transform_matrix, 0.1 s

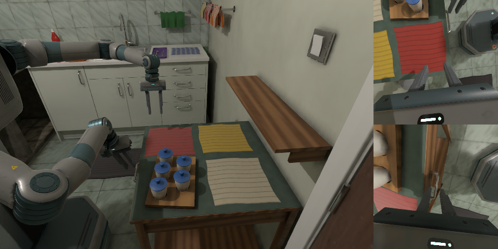R 539 7 758, 25 17 -95, -97 0 -26, 28. L 660 261 896, 0 -21 -98, -100 -1 0, 50. Base. Camera 764 -714 1437, 5 84 -54, 100 -8 -2
right matrix: 0.042 -0.967 0.252 0.539 -0.985 0.003 0.174 0.007 -0.169 -0.256 -0.952 0.758; gripper: 0.028
left matrix: 0.007 -1.000 -0.002 0.660 -0.978 -0.007 -0.209 0.261 0.209 0.003 -0.978 0.896; gripper: 0.050
base: 0.000 0.000 0.000

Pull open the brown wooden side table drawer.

right matrix: 0.042 -0.967 0.252 0.541 -0.985 0.003 0.174 0.009 -0.169 -0.256 -0.952 0.750
left matrix: 0.007 -1.000 -0.002 0.660 -0.978 -0.007 -0.210 0.261 0.210 0.004 -0.978 0.896
